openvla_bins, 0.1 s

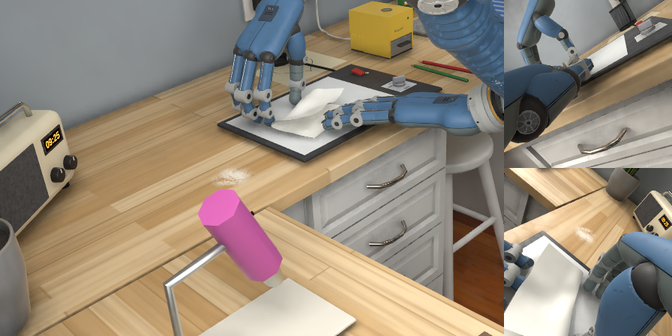R 59 -134 1434, 11 87 47, -63 43 -64, 80, tips 26 22 198, 37 128 200, 7 128 200, -22 128 194. L 299 -6 1358, -23 74 63, 80 51 -30, 46, tips 93 -165 119, 47 -229 154, 8 -245 162, -31 -231 155. Camera 1368, -11 -87 -47

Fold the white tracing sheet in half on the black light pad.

128 128 128 128 128 128 133 128 128 128 128 128 128 128 128 128 128 128 128 125 127 130 128 128 128 76 128 128 128 128 128 128 128 128 128 128 128 128
